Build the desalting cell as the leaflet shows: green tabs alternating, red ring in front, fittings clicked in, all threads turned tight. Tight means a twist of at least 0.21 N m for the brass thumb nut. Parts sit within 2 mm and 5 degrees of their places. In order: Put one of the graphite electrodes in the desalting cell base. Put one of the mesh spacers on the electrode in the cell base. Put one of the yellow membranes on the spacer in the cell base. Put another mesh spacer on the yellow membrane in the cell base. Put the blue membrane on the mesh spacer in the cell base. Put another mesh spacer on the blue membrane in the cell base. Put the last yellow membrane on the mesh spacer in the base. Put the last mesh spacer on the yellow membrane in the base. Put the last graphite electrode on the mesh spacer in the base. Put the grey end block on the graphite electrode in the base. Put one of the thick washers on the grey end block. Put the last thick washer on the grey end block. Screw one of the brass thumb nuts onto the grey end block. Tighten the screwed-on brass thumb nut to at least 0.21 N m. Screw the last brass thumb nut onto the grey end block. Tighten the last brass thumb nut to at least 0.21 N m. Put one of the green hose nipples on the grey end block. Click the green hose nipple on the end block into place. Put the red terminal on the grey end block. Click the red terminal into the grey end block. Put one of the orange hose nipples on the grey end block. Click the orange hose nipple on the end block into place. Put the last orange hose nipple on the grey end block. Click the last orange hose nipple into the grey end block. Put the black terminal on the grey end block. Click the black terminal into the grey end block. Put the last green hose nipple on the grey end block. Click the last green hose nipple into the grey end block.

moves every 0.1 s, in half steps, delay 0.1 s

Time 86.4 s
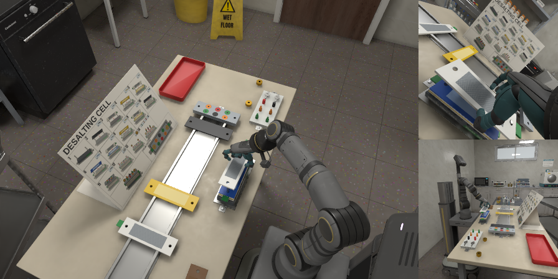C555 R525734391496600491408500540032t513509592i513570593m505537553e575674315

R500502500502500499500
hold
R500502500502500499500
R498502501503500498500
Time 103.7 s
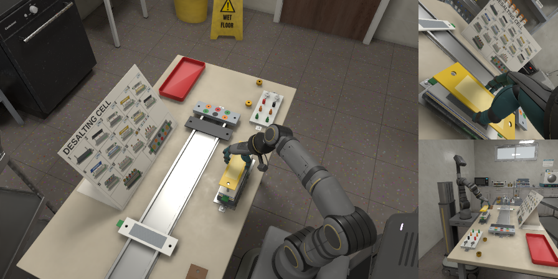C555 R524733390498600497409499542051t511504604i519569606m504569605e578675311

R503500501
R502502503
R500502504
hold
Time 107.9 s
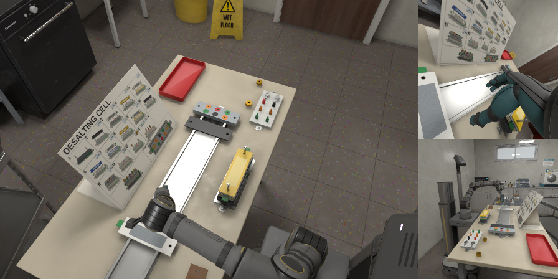C555 R467727348499600500494500600066t512500605i518579606m503578605e542691289

R433550453498546501500
R449566465498546501500
R464578475500544500500
R480582486500536500500
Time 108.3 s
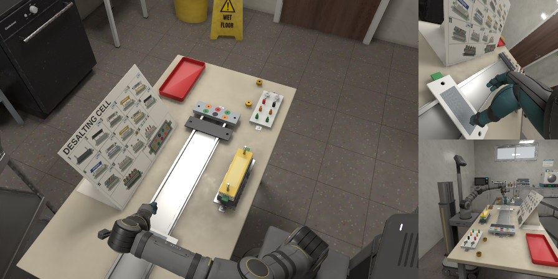C555 R454737338500600500525500597066t512500605i518579605m503578605e526704292

R490574494500526500500
R498546501
R501522502
hold
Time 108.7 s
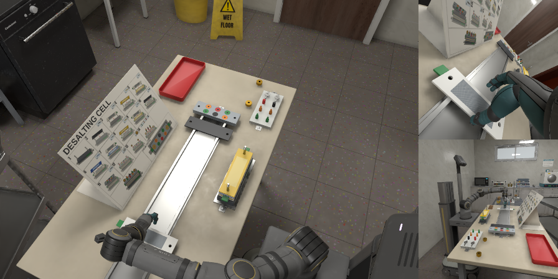C555 R452748337500600501540499592066t512500605i518579605m503578605e520712293

R501500502
hold
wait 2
R499508503
R499520503499500498500
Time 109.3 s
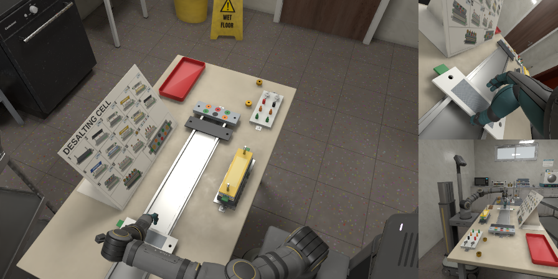C555 R452749337500600501539499592066t512500605i518579605m503578605e520712293

R499528503
R499530503
R499524503
R499520503
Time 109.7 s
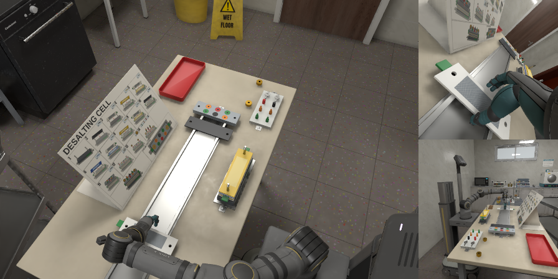C555 R452753337501600500539499592066t512500605i518579605m503578605e520713292

R501512502
hold
hold
hold
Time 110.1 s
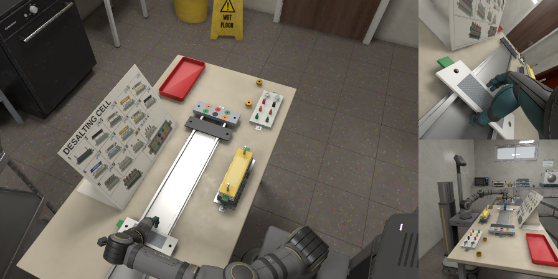C555 R452756337501600500540499592066t512500605i518579605m503578605e520714291

Rt500507500i500493500m500494500
Rt500510500i500491501m500492500
Ri500492500
Rm500496500
Rt500507500i500496500m500496500
Rt501509500i500494500m500494499
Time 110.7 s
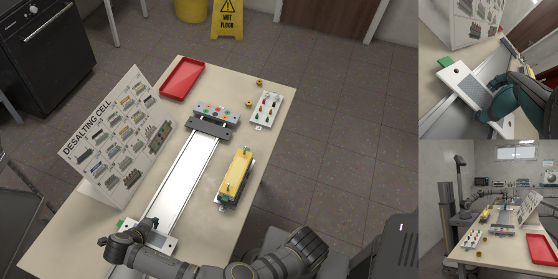C555 R452756337501600500539499592053t512506605i518572605m503572606e520714291

Rt501511500i500493500m500493499
Rt501512500i500492500m500492499
Rt500514499i500492499m500492498
Rt500515499i499491499
hold
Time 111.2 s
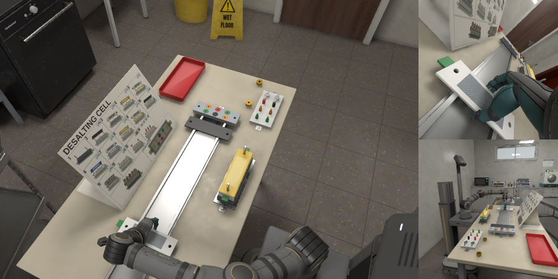C555 R452756337501600500539499592051t513506605i518570605m503570605e520714291

hold
R501480502
R501462502
R501452502
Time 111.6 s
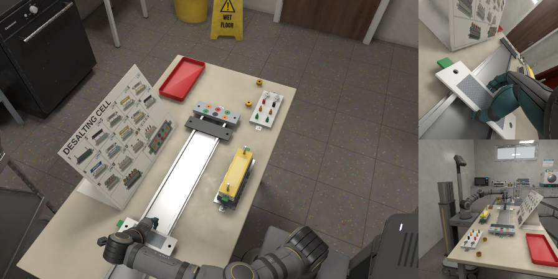C555 R452755337501600500539499592051t513506605i517569605m503569605e520714291

R501458502
R499472503
hold
hold
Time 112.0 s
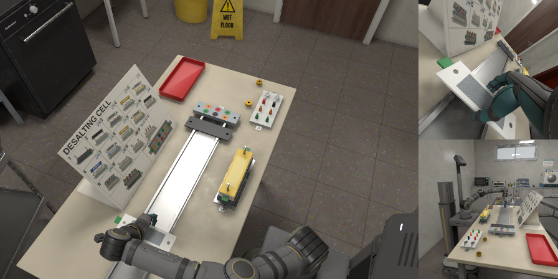C555 R452748337500600500539499592051t513506605i517569605m503569605e520712293

R501498502
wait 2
B500495500
B500485500
B500474500
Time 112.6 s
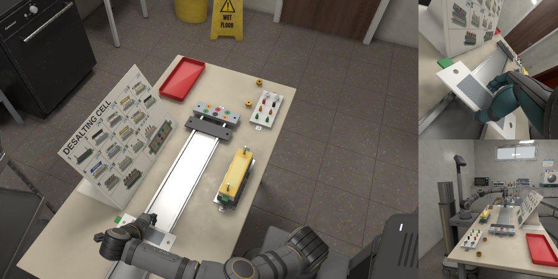C555 R452747337501600500539499592051t513506605i517569605m503569605e520712294

B500464500
B500455500
B501447500
B501440500
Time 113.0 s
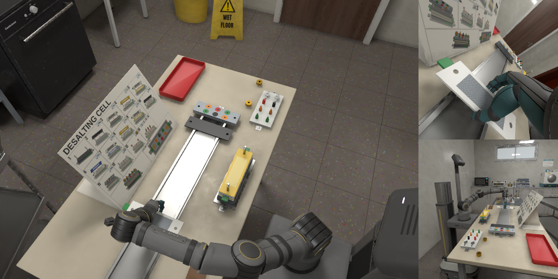C555 R457747348501600500539499592051t513506605i517569605m503569605e525712307

B500435500
B500432500
B500431500
B501432500
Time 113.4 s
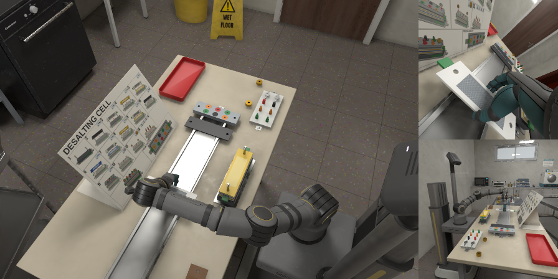C555 R468747376500600500540499592051t513506605i517569605m503569605e536712332

B501434500
B500437500
B500442500
B500450500
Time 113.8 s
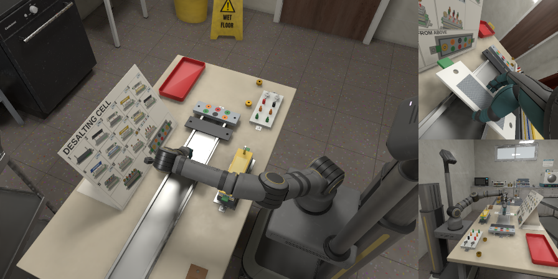C555 R478747399501600500540499592051t513506605i517569605m503569605e547712358

B500459500
B500468500
B500478500
B500489500
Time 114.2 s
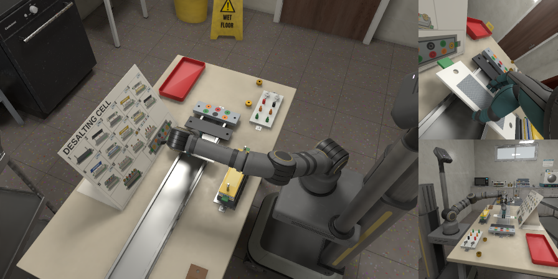C555 R487747419500600500539500592051t513506605i517569605m503569605e554712375

hold
hold
hold
hold
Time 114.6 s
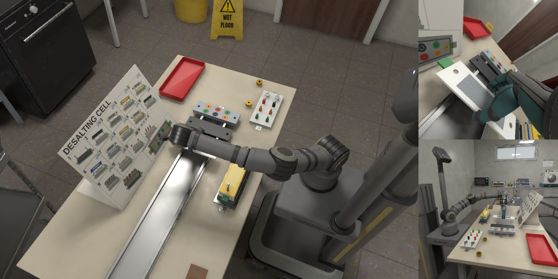C555 R488747421501600500539499592051t513506605i517569605m503569605e555712377

hold
Re503492505
Re505484509
R501494502500496500500
R501476502500486500500e516474500
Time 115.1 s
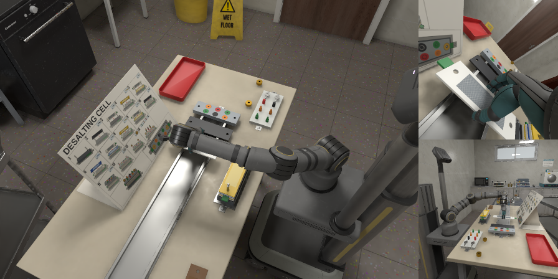C555 R488748421501600500539499592051t513506605i517569605m503569605e555711378

R503460498500474500500e526464494
R507446496498464501500
R511444491498458501500
R516444491500454500500
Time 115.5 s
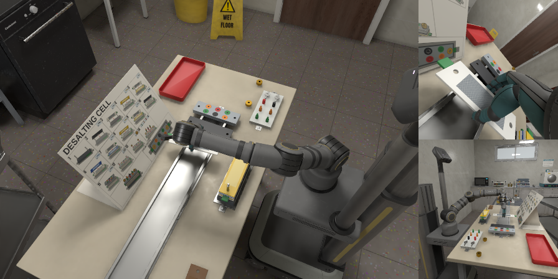C555 R488743421501600501530499595051t513506605i517569605m503569605e559705377

R520450486500454500500
R525454483500454500500
R527460479500454500500
R532464476500454500500
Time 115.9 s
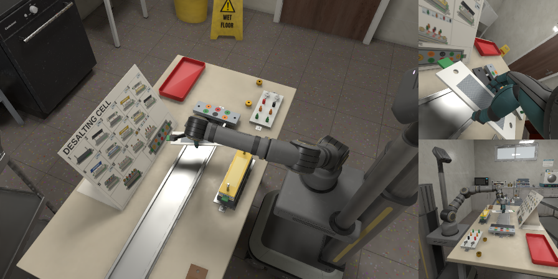C555 R491733418500600500500500600051t513506605i517569605m503569605e569697374

R535470473500454500500
R539474468500454500500
R543480466500454500500
R546484464500454500500
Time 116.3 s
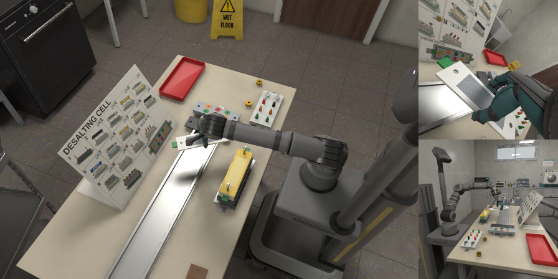C555 R497728413500600500472500596051t513506605i517569605m503569605e583688373

R549490462499454498500
R552494458499454498500
R555498456499454498500
R556500453499454498500
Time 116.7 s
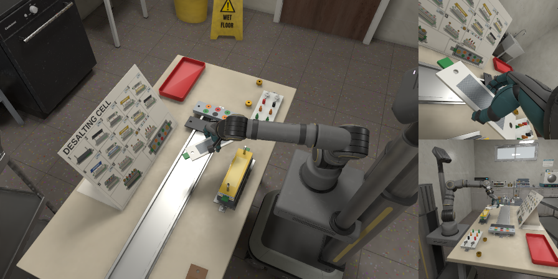C555 R504726407500600500450500587051t513506605i517569605m503569605e600681377

R556500453499454498500e587494518
R554500454499452498500
R553502455500452500500
R550506459500454500500
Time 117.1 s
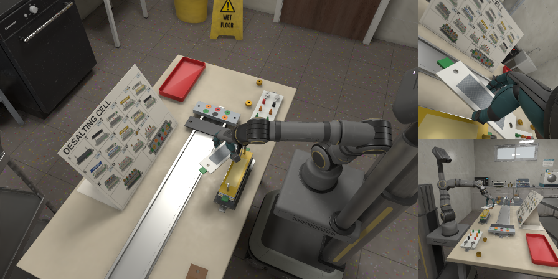C555 R515726398500600500425500567051t513506605i517569605m503569605e615680380

R543512463500458500500
R530522476499466498500
R518528487499474498500
hold
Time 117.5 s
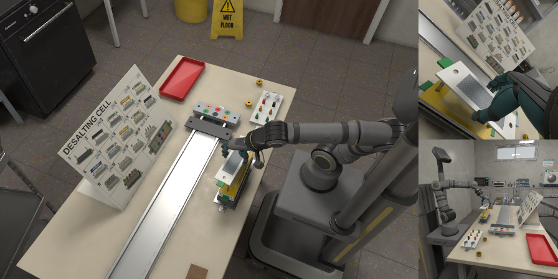C555 R522727391499600500412499547051t513506605i517569605m503569605e626682382

R503510501
hold
hold
hold
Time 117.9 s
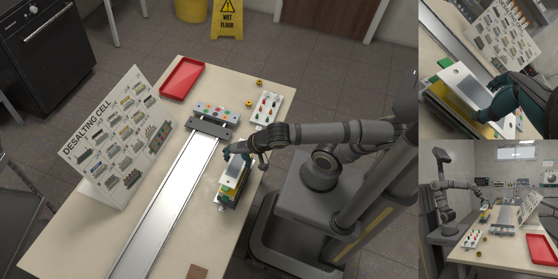C555 R524730390500600500408500539051t513506605i517569605m503569605e627682383

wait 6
R499504503496498500500
R499508503494496501500
R499510503494496501500
R498510501
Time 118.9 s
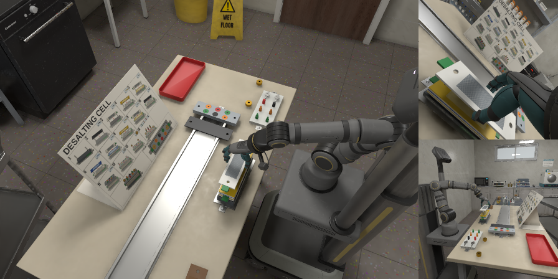C555 R524731390500600498408501539051t513506605i517569605m503569605e628681384

R498508501
hold
hold
R500500500
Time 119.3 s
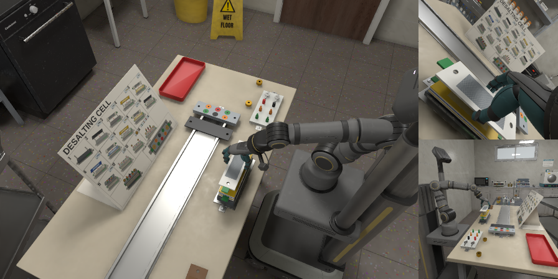C555 R524733390499600497407501538051t513506605i517569605m503569605e628681384

R501502502
hold
hold
R500500504
R498500504
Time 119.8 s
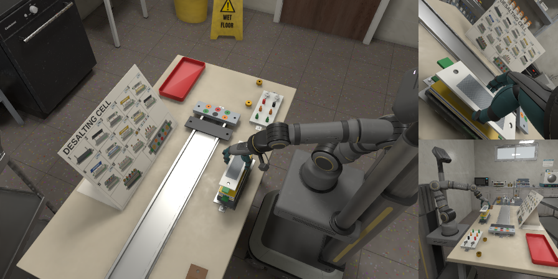C555 R524733390499600497407501538051t513506605i517569605m503569605e628681384

hold
R498500501
hold
hold
R499526503
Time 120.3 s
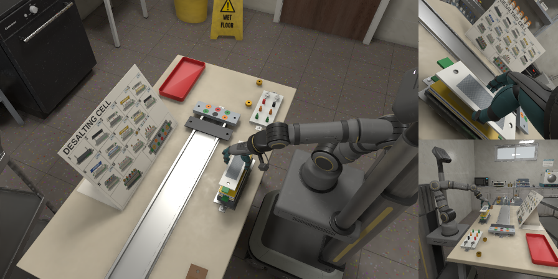C555 R524733390499600497407501538051t513506605i517569605m503569605e628681384

R499550503
R499558503
R498546501
R498526501
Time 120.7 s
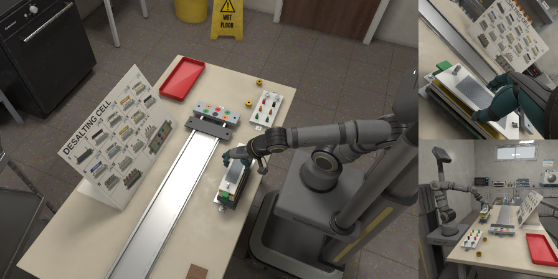C555 R524740390500600497407501538051t513506605i517569605m503569605e627681384

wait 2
R499500503
hold
Rt500503500i501500500m500500501
Rt500501500i501500500m500500501
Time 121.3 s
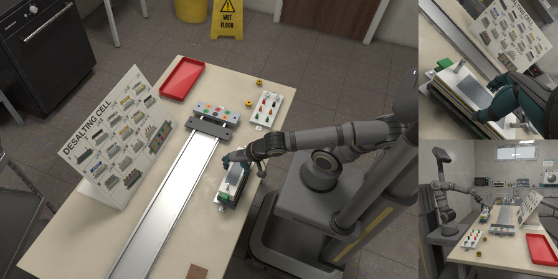C555 R524743390499600497407501538051t513506605i517569605m503569605e626681384

R499496503500498500500t500499500i500501500m500501500
R499470503500492500500
R499444505500484500500t500499500i499501500m500501499
R494428513500472500500t500498500i500502500m500502500
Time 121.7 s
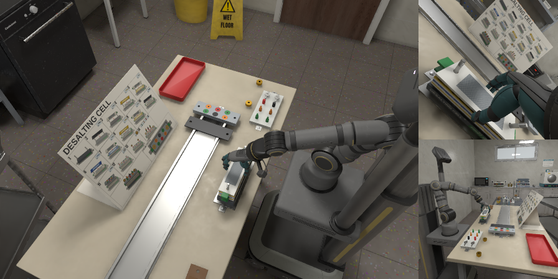C555 R524742390500600497407501537054t513504605i517571605m503571605e627681385

R489432525500462500500t500495500i500507500m500507500
R483448542500454500500t500497500i500507500m500507500
R476464558501452502500
R469478574501452502500i500502500
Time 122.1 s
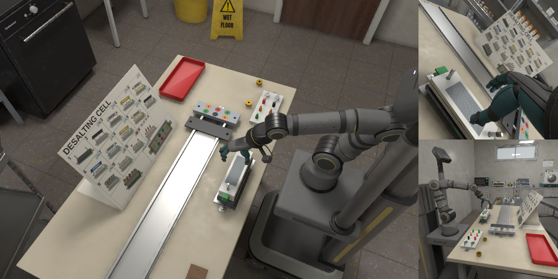C555 R523731393500600497402500521061t513501605i517575605m503575605e627679391

R465490583501452502500
R462496589501452502500
R463500591501452502500
R461500592501452502500
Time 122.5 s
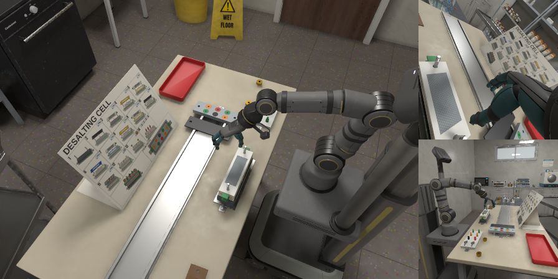C555 R517728407500600497401500488065t513500605i517578605m503578605e619675401

R463502591501452502500
R461502592501452502500
R463502591503452501500
R464506586503452501500
